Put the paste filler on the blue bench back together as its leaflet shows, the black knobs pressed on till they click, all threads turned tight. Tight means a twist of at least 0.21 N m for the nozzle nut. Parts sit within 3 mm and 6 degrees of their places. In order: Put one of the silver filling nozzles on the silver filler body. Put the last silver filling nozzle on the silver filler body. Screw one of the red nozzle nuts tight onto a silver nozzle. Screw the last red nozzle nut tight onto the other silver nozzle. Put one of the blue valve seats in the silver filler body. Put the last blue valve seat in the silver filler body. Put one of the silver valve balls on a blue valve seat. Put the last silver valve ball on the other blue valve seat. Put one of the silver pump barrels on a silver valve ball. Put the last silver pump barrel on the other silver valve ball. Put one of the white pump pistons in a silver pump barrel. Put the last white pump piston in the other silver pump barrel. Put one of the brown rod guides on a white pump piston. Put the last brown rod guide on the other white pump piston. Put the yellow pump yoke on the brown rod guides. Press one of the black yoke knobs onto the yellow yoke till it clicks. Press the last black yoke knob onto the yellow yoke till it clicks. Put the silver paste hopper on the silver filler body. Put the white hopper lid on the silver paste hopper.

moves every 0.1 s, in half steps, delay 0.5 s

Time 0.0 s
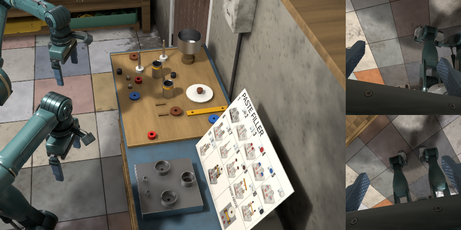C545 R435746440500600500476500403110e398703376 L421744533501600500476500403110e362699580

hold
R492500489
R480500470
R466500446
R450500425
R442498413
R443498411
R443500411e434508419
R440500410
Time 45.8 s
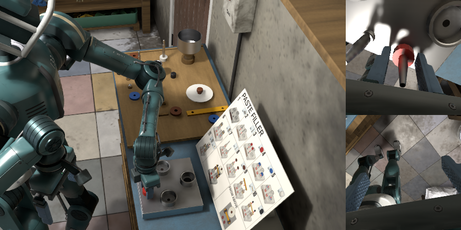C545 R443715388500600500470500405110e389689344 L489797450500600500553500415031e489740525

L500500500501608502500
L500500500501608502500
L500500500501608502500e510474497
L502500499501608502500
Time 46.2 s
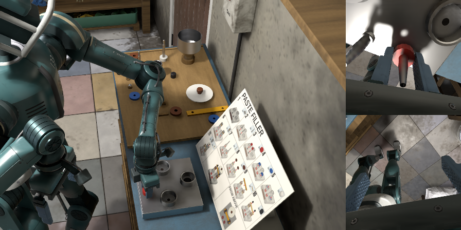C545 R443715388500600500470500405110e389689344 L489797450500600500518500402030e491736525

L500500497501610502500
L500500497501610502500
L499500498498608501500e506480495
L499500498498608501500
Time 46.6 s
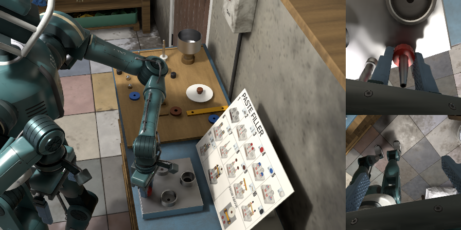C545 R443715388500600500470500405110e389689344 L489797450500600500442500418030e493732525

L499500498501608502500
L499500498501608502500
L499500498500608503500e505480494
L497500500500610503500
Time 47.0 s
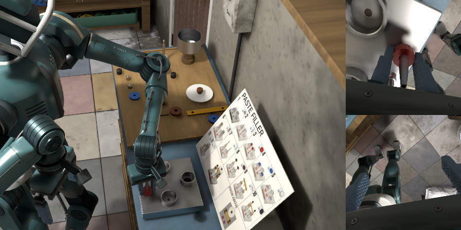C545 R443715388500600500470500405110e389689344 L489797451500600500401500485030e494728524

L497500500501610502500
L497500500501608502500
L497500500502608503500
L497498500502608503500e503482490
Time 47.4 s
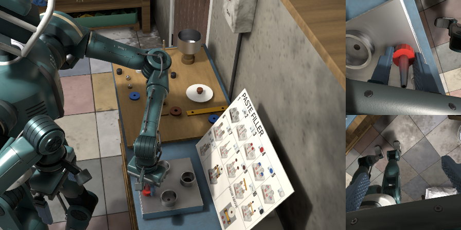C545 R443715388500600500470500405110e389689344 L489797450500600500420500560030e495724524

L498498501501610502500
L497498502503610500500
L497498502503608500500
L498498501501608502500
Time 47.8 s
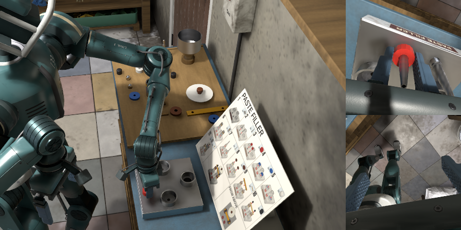C545 R443715388500600500470500405110e389689344 L489797450500600499487501599030e496721523

L500498503501610502500e503484493
L500498503503602500500
L500498503503564500500
L500498503501524502500
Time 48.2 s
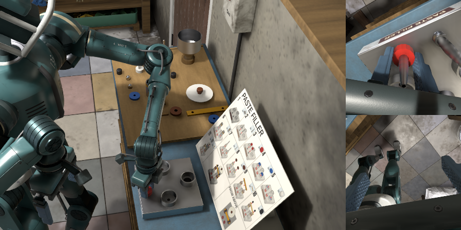C545 R443716388500600500470500405110e389689344 L489797450500600500563500578030e496718521

hold
hold
L500498503502454499510
L500498503502410499509
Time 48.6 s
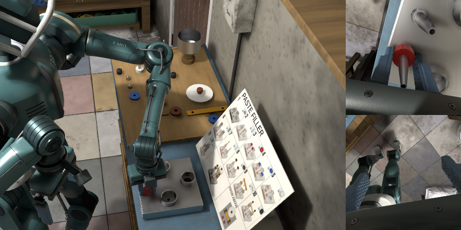C545 R443716388500600500470500405110e389689344 L489797450500600500599500515030e497716520

L500498503499390498500e499508506
L500498503499390498500
L500498503502390499500
L500500500502388499500
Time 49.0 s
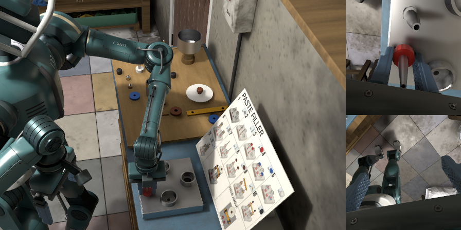C545 R443715388500600500470500405110e389689344 L489797450500600500599500513030e497716520

L500502500500390497500e498510504
L500500500499392498500
L500500500499392498500
L500500500500392500500
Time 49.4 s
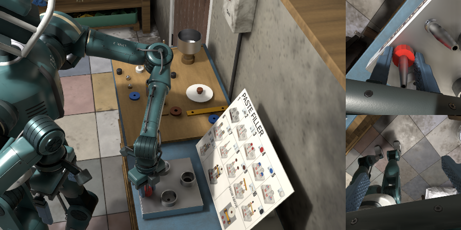C545 R443715388500600500470500405110e389689344 L488797450500600500562500579039e496719522

L500500500500392500500e498512504
L500500500499392498500
L500500500500392497500
L500500500500392500500
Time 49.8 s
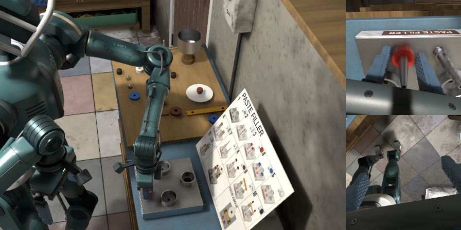C545 R443715388500600500470500405110e389689344 L489797450500600500485500599039e496722523

L500500500500392500500e496514501
L500502500499392498500
L500500500500392497500
L498500501500392500500
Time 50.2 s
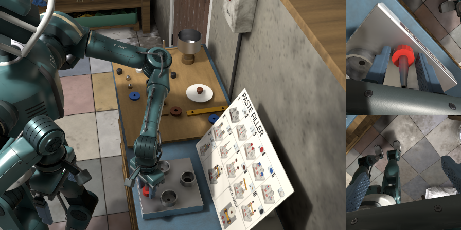C545 R443716388500600500470500405110e389689344 L489797450500600499419500559039e495725524

L500500500499392498500e494518502
L500502500499392498500
L499500498499392498500
L500500500500392500500e493518500
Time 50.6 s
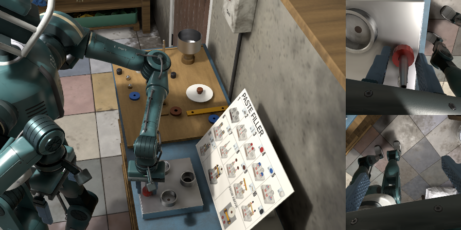C545 R443715388500600500470500405110e389689344 L489797450500600499401500483039e494729525

L500500500500392500500
L500500500499392498500
L499500498499392498500
L500500500502400499461e492518499
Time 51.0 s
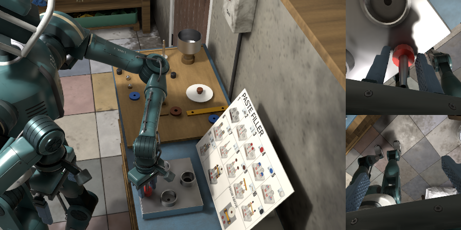C545 R443716388500600500470500405110e389689344 L489797450500600499443500418039e492733525

L500500500502438499500
L500500500499484498500
L498500501500542500500
L500500500501586502500
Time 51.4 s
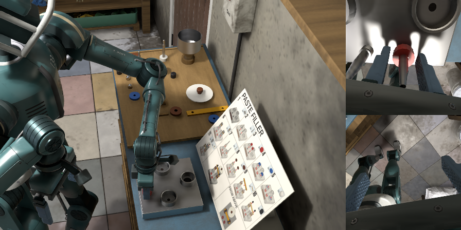C545 R443715388500600500470500405110e389689344 L489797450500600500519500402039e490738526

L500500500501606502500
L500500500501608502500e512474499
L500500500501608502500
L500500500501608502500
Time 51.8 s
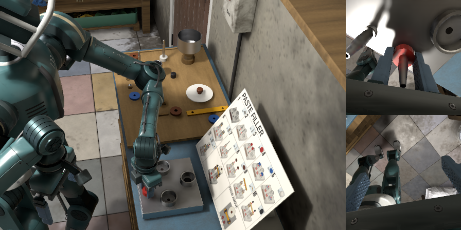C545 R443715388500600500470500405110e389689344 L489797450501600500550500413030e490739525

L500500500501608502500
L500500500501610502500e509474496
L499500498501610502500
L499500498501608502500
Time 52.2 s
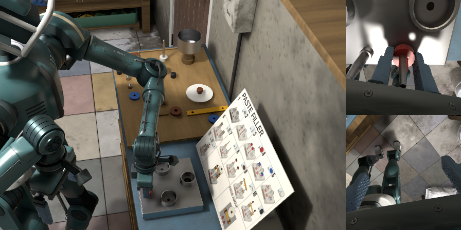C545 R443715388500600500470500405110e389689344 L489797450501600500476500403030e492734525

L499500498501608502500
L499500498501608502500
L499500498502608503500e506478491
L499500498502610503500
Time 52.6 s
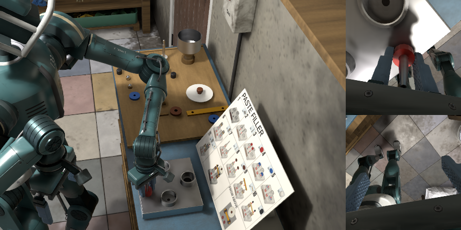C545 R443715388500600500470500405110e389689344 L489797450501600499413500450030e494729525

L499500498501610502500
L497500500501608502500
L497500500502608503500
L497500500502608503500e504482492
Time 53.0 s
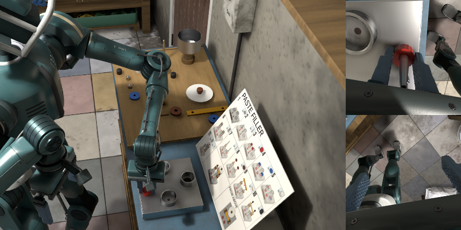C545 R443715388500600500470500405110e389689344 L489797450501600499404501527030e495726524

L497500500502608503500
L498500501501610502500
L498500501503610500500
L498500501503608500500e502484489
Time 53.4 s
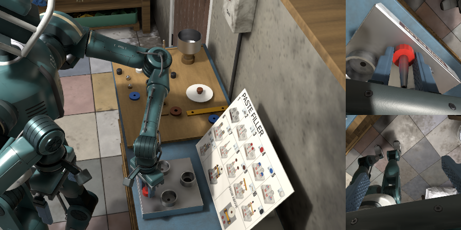C545 R443715388500600500470500405110e389689344 L489797450501600499452501588030e496723523

L498498501503608500500
L498498501503608500500
L500498503503608500500
L500498503503602500500e501486492
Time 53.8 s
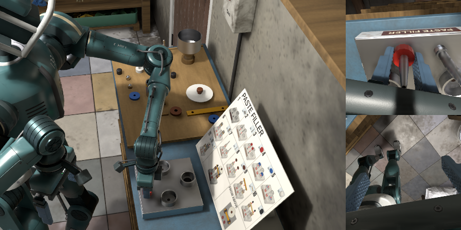C545 R443715388500600500470500405110e389689344 L489797450500600499530501595030e496720522

L500498503503564500500
L500498503503524500500
hold
hold
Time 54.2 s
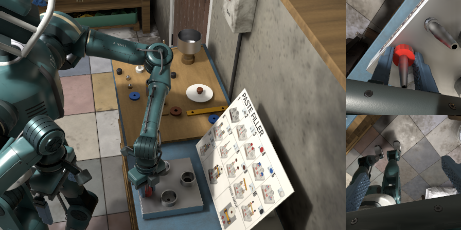C545 R443716388500600500470500405110e389689344 L489797450500600500589500546030e497717521

L500498503500456500510
L500498503500412500509
L500498503500394500500e500506503
L501500502502392499500
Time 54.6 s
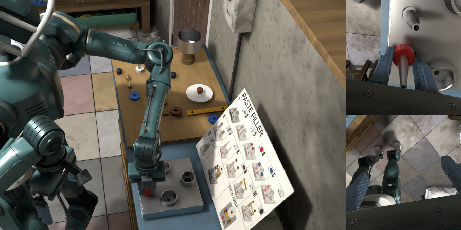C545 R443716388500600500470500405110e389689344 L489797450500600500600500508030e497716520

L502502499500394497500
L500502500499394498500
L500500500499394498500
L500500500500394500500
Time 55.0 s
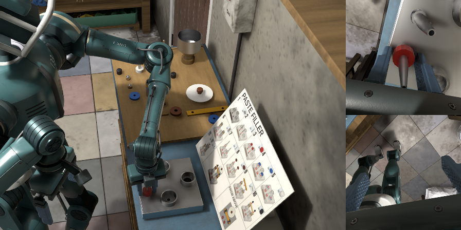C545 R443715388500600500470500405110e389689344 L488797450500600500589500546039e497717521

L500500500500394500500e498510504
L500500500499394498500
L500500500500396497500
L500500500502394499500
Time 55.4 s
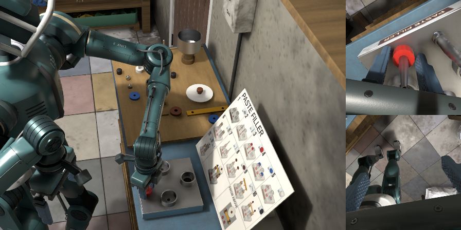C545 R443715388500600500470500405110e389689344 L489797450500600500530500596039e496720522

L499500498499394498500e497512502
L499500498499394498500
L500500500499394498500
L501500502500394500500
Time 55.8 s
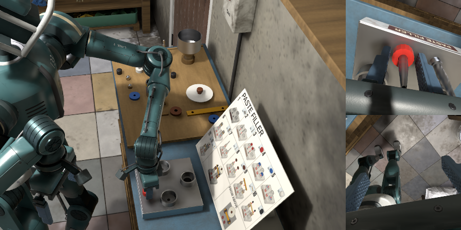C545 R443715388500600500470500405110e389689344 L489797450500600500454500589039e496723523

L500500500500394500500e496514505
L500502500499394498500
L500500500500394497500
L498500501500394500500
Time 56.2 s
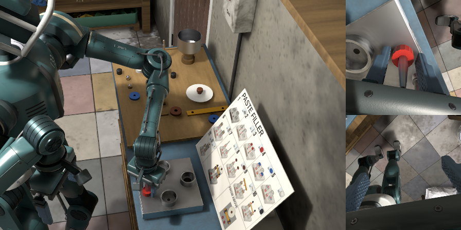C545 R443715388500600500470500405110e389689344 L489797450500600500405500531039e495726524

L500500500499394498500e494518502
L500500500499394498500
L499500498499396498500
L500500500500394500500
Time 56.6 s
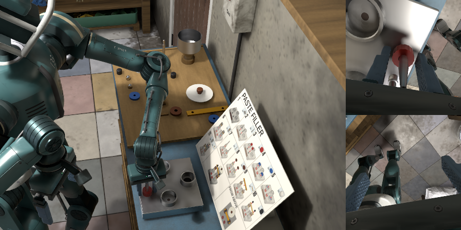C545 R443716388500600500470500405110e389689344 L489797450500600499411500455039e493730525

L500500500500394500500e492518499
L500500500499402498461
L499500498499440498500
L498502501500486500500
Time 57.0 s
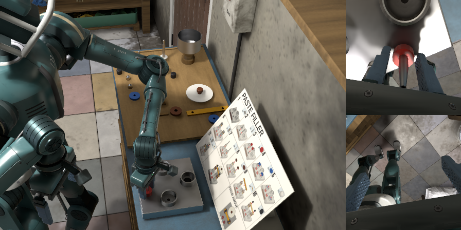C545 R443715388500600500470500405110e389689344 L489797450500600500469500405039e492735525

L500502500501538502500
L500502500501580502500
L500502500501598502500e510476497
L500502500501602502500
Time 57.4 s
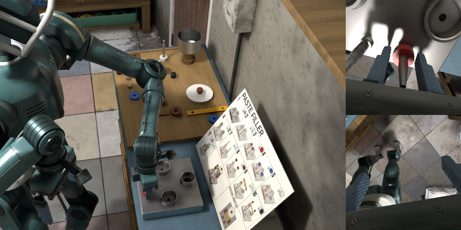C545 R443715388500600500470500405110e389689344 L489797450500600500539499408031e490738526

L500502500501602502500
L500502500501602502500
L500502500501602502500e509476496
L500502500500602500500
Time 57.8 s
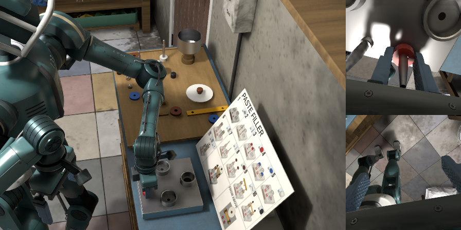C545 R443715388500600500470500405110e389689344 L489797450500600500505500400031e491736525

L499502498500602500500
L499502498501602502500
L499502498501602502500
L499502498501602502500e505480494
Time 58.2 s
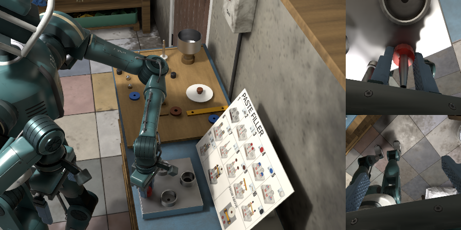C545 R443715388500600500470500405110e389689344 L489797450500600500436500424031e493731525

L499502498501602502500
L499502498501602502500
L499502498500602503500
L497500500500598503500
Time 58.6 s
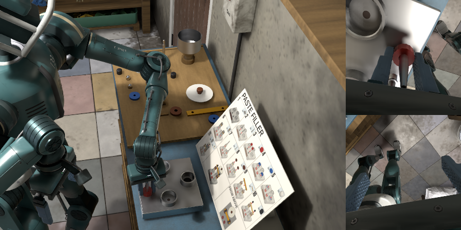C545 R443715388500600500470500405110e389689344 L489797450500600500401500488031e494728524

L497500500501588502500e504484492
L497500500501578502500
L497500500501572502500
L497500500502572503500
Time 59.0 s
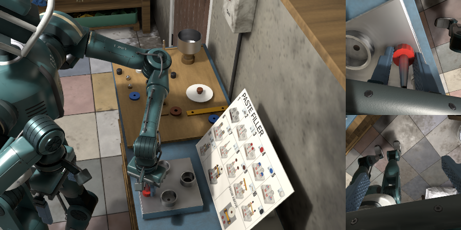C545 R443715388500600500470500405110e389689344 L489797450501600500419501559031e495724523

L497500500502572503500
L498500501501570502500
L498500501501570502500e503484493
L498500501503572500500
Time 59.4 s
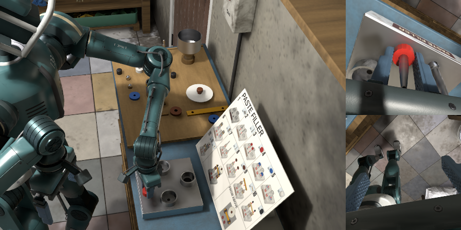C545 R443716388500600500470500405110e389689344 L489797450500600499469501595031e496721523

L498500501503572500500
L498500501501570502500
L500500503500570500500
L501500502500568500500
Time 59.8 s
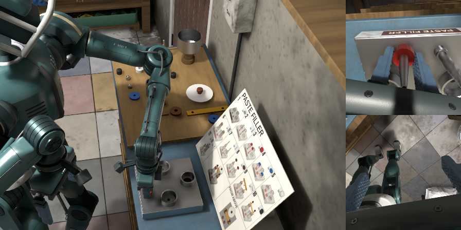C545 R443715388500600500470500405110e389689344 L489797450500600500521500598031e496719522

L500500500500486500500
hold
hold
hold
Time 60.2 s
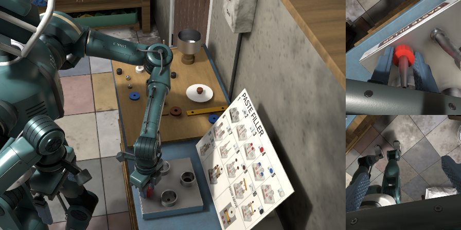C545 R443715388500600500470500405110e389689344 L488797450499600500567500574030e496718521

hold
L500500500500534500500
L500500500501562502500e501488492
L500500500501550502500
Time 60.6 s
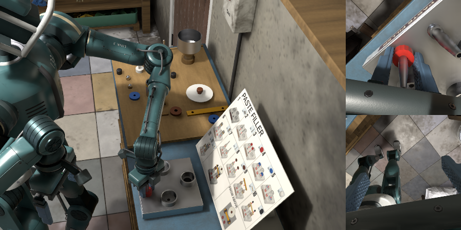C545 R443715388500600500470500405110e389689344 L488797450500600500567500574030e496719521

L500500500500522500500
hold
hold
L500500500500502500514
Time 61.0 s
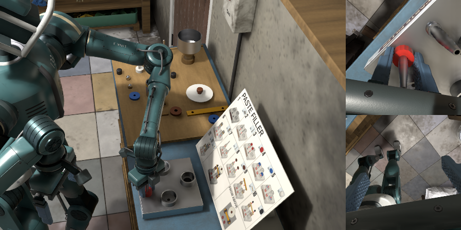C545 R443715388500600500470500405110e389689344 L488797450500600500581500558030e497718521

L500498500
hold
hold
hold
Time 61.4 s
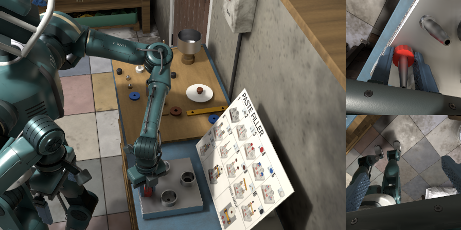C545 R443715388500600500470500405110e389689344 L489797450500600500586500551030e497717521

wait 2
L500478500
L498452501
L498426504500494500500
L495410511500486500500
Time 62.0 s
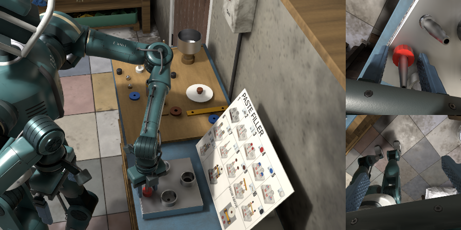C545 R443715388500600500470500405110e389689344 L488797450500600500586500550044e497717521

L490404524500472500500
L482416540500454500500e504452544
L477452556500436500500e499468553
L474490566500424500504e497492561
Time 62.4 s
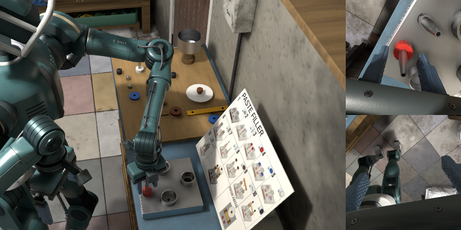C545 R443715388500600500470500405110e389689344 L488788451500600500586500552044e497712523

L478514572501418502500e493506569
L488520573500416500500e490508569
L496522572500418500500
L500520572500418500500
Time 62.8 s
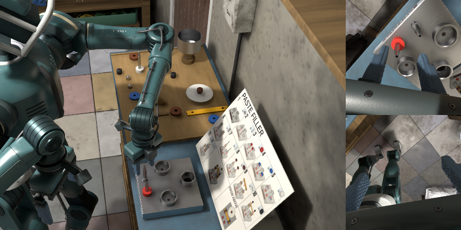C545 R443715388500600500470500405110e389689344 L485771459500600500565500576044e498703532

L504522571503418500500
L509522570503418500500
L512522571502418499500
L512522571500418500500e464508570
